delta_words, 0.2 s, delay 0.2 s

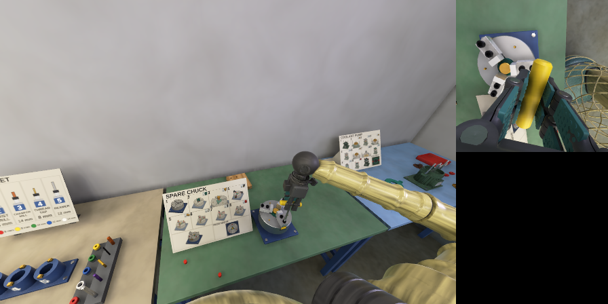R 275 573 427, 0 100 0, -11 0 -99, 20. Base. Camera 835, 0 57 82, 100 0 0

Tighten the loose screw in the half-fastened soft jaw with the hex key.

R up 1 near 2 ccw 43 close 20 B500500500
